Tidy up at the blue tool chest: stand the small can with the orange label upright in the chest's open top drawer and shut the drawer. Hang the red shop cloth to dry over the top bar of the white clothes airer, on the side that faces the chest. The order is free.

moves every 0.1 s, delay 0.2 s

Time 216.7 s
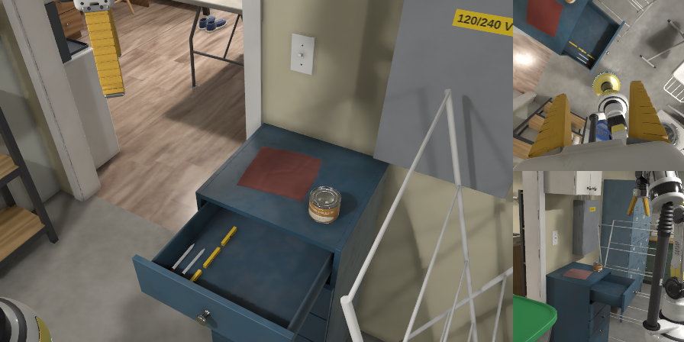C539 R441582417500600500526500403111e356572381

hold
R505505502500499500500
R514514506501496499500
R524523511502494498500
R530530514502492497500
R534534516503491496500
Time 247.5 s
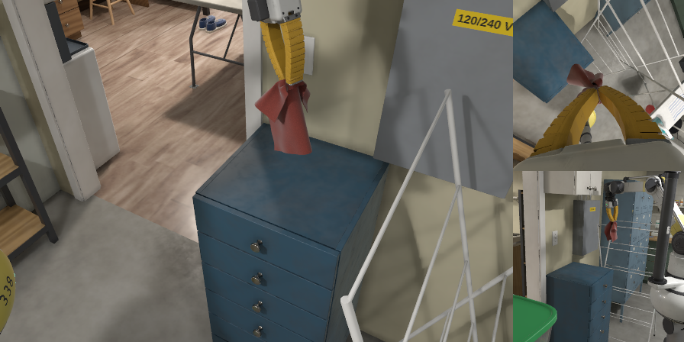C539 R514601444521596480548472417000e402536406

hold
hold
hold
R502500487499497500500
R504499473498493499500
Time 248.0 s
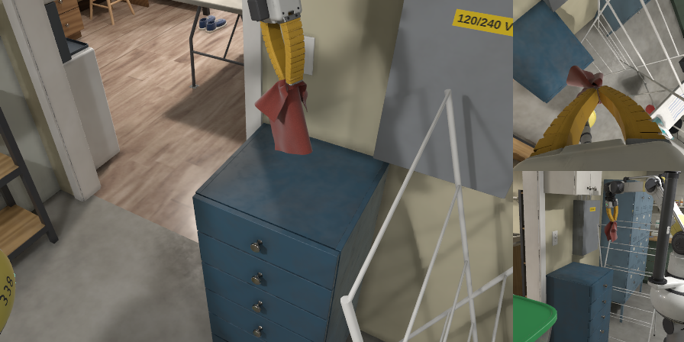C539 R514601444521596480548472417000e402536406

R506499459497490499500
R507498451496488499500
R508498449495487498500
R509499449495487498500
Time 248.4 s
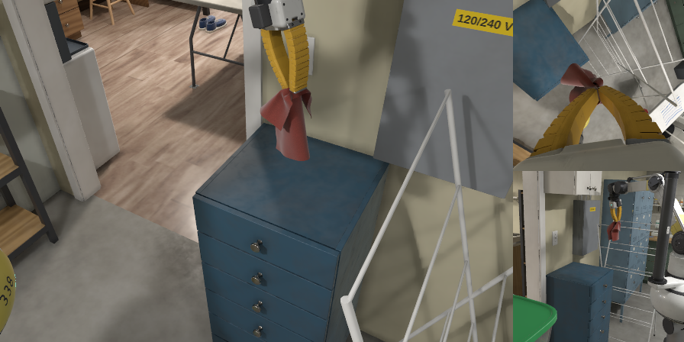C539 R516601434524595479555469422000e400532402

R509499449495487499500
R511499451496488499500
R514499454496489498500
R516499457496490498500
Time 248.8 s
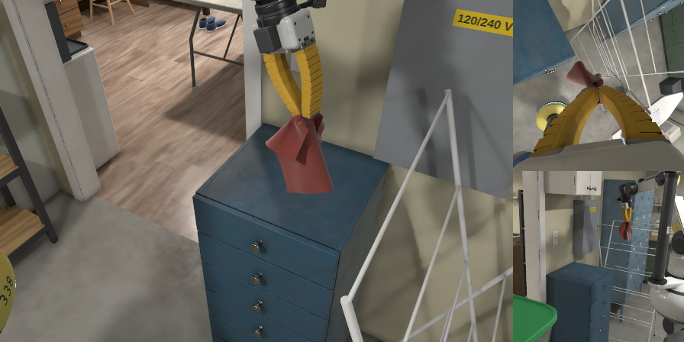C539 R520601412530593478568463437000e395527393

R519499461497492499500
R522500463497493499500
R524500468498495499500
R525500472498496499500
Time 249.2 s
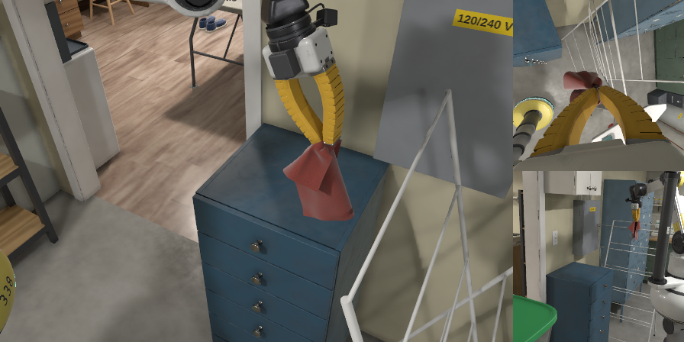C539 R526600393535591479576459449000e396526386

R527500478
R529500482
R530501483
R528501484
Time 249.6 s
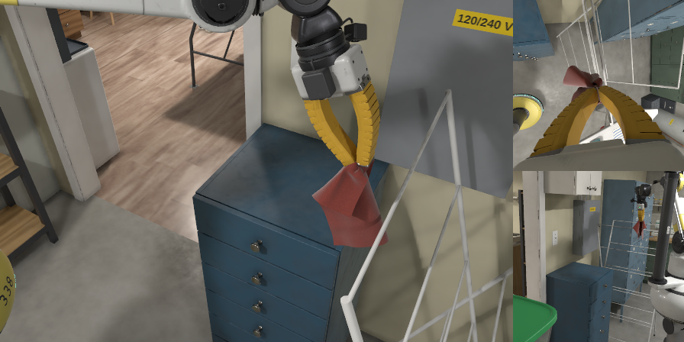C539 R537600381536591479579458455000e403531383

R527502484
R526505485
R523509487
R519511489
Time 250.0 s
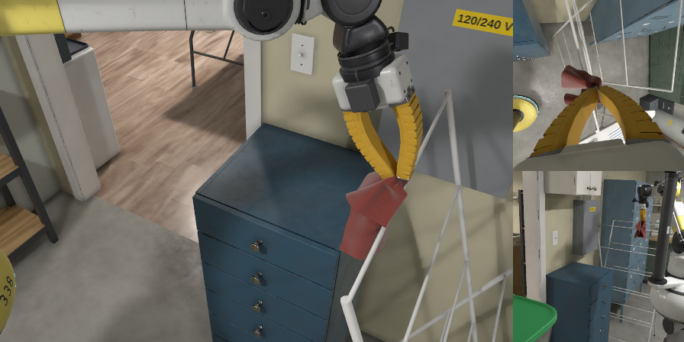C539 R549601374536591479579458455000e415542381

R515514491
R512517494
R508519497
R504520498
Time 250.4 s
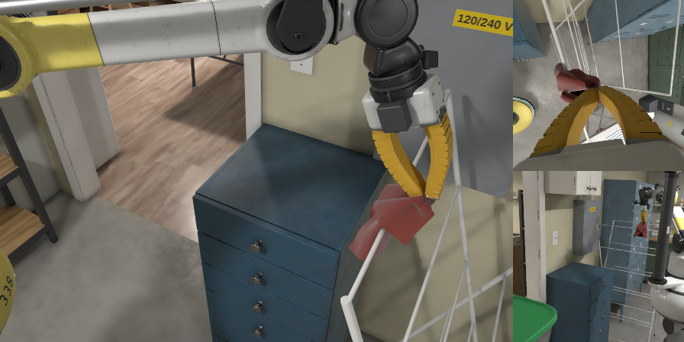C539 R557604369536591479579458455000e423553379

R501520499
R500516499
R500510500
hold
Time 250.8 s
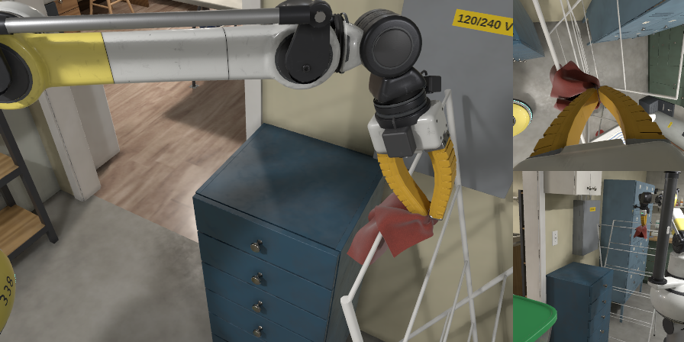C539 R560614368537590478578457455000e425555379

hold
hold
hold
hold
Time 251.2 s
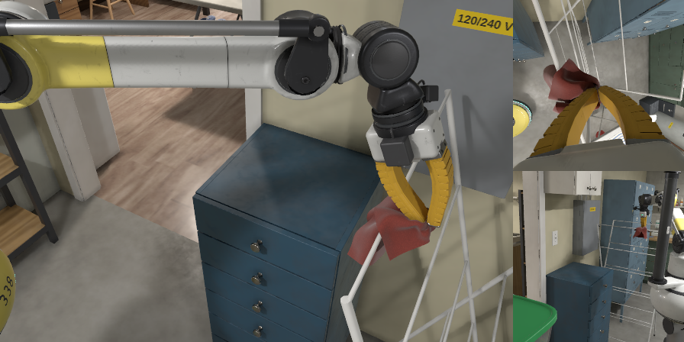C539 R560616368537590478578457455000e425555379

hold
hold
hold
hold
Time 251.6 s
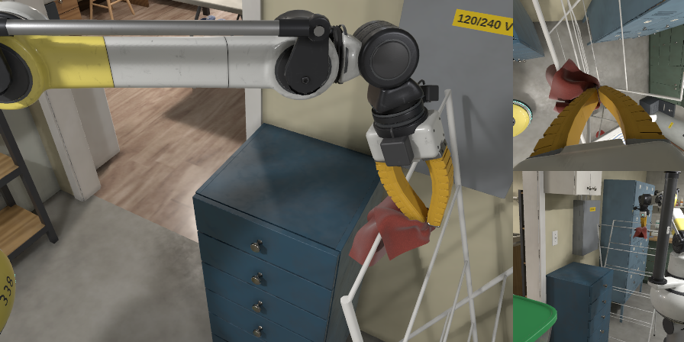C539 R560616368537590478578457455000e425555379

hold
hold
hold
hold
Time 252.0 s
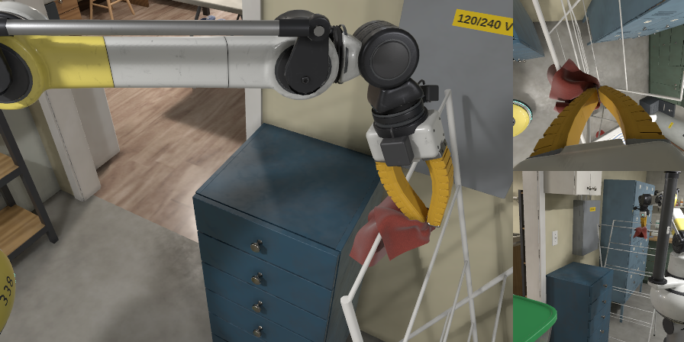C539 R560616368537590478578457455000e425555379

hold
hold
hold
hold
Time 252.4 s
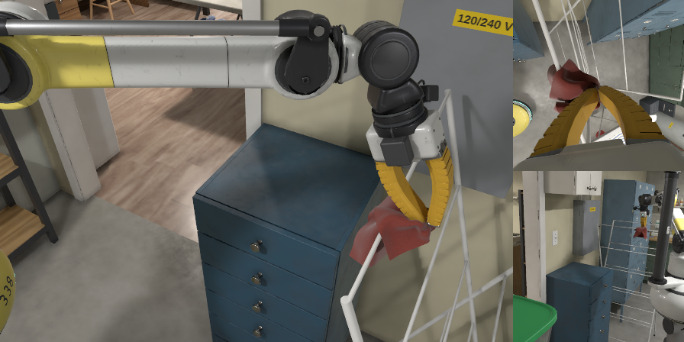C539 R560616368537590478578457455000e425555379

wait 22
R500500500500500500532
hold
hold
hold
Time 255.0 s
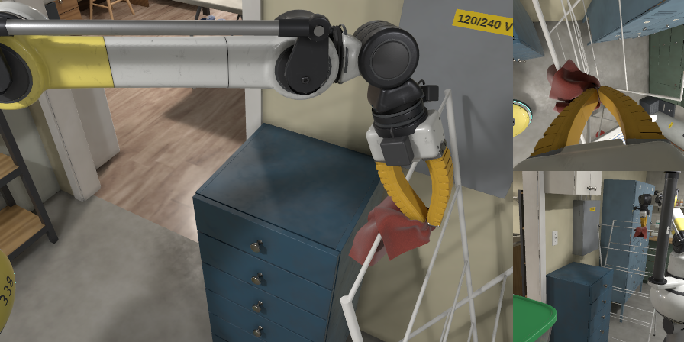C539 R560616368537590478578457455000e425555379

hold
hold
R499496501
R496488503
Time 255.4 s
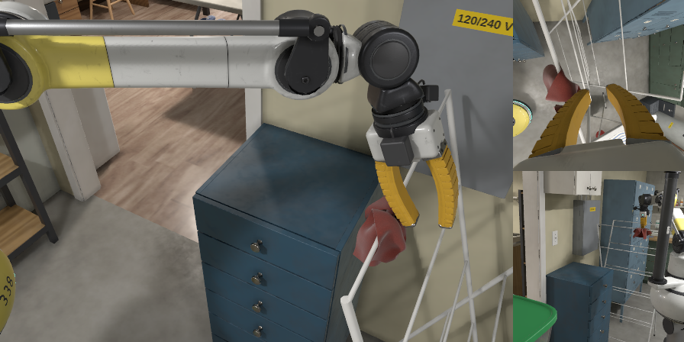C539 R560616368537590478578457455033e425555379

R492480505
R490476506
R488474507500500500510
R485472508
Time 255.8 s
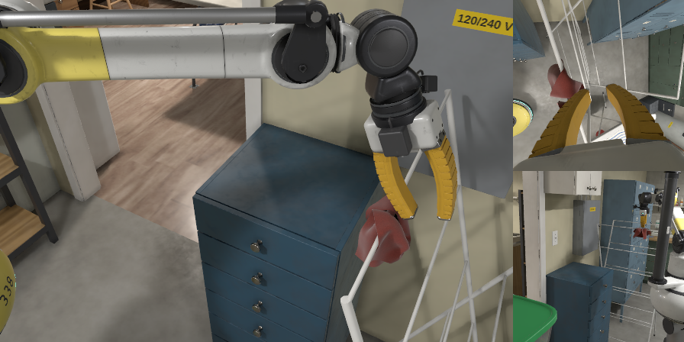C539 R559613369537590479578457455033e423553379

R481468510500500500531
R478464512
R476463513500500500540
R477464514500500500528
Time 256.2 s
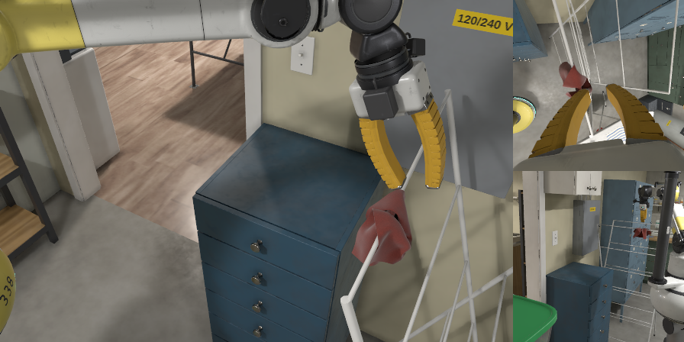C539 R553601372537590479578457455033e417544380

R480469512500500500516
R485478508
R491486505
R496494502
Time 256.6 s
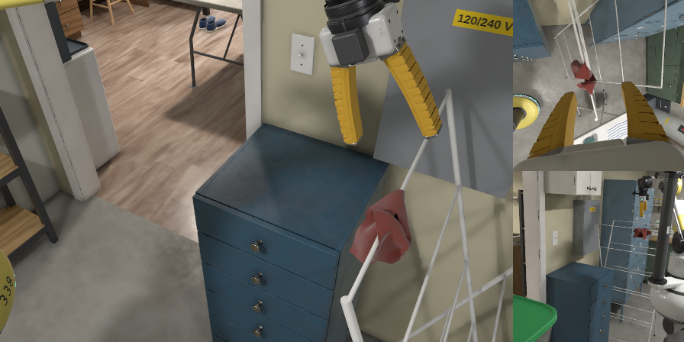C539 R543586378537590479578457455087e408535382

hold
R500500500
hold
hold
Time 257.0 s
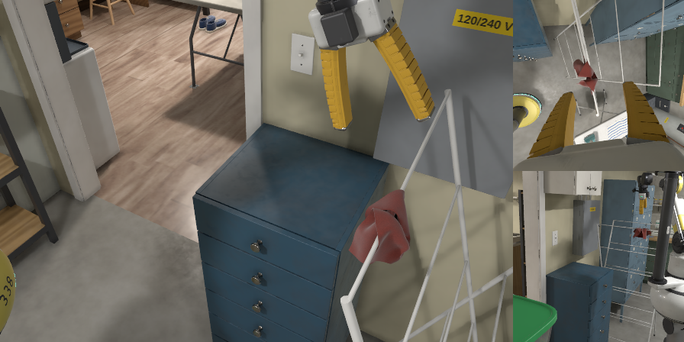C539 R540580380537590479578457455091e405533383

hold
hold
hold
hold
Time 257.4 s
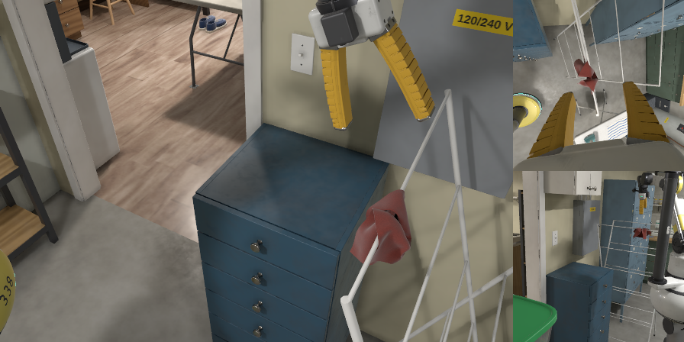C539 R540580380537590479578457455091e406533383

hold
hold
hold
hold
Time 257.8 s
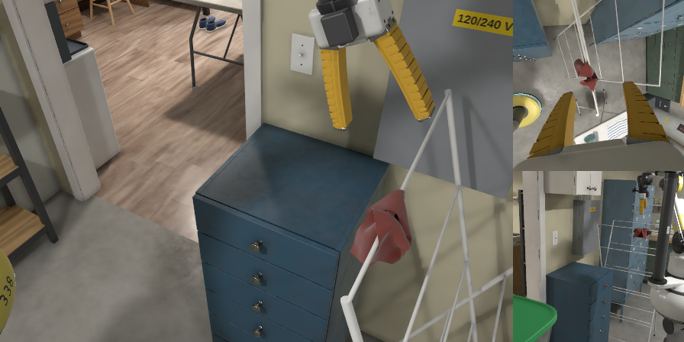C539 R540580380537590479578457455091e406533383

done
